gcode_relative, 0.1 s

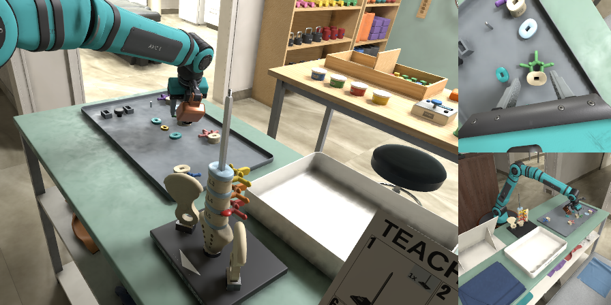R 857 394 815, 12 37 -92, 95 -31 0, 61. Camera 337 -446 1268, 56 65 -52, 79 -60 10

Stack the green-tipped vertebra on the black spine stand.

G91 G1 X0.5 Y-0.4 Z-2.3
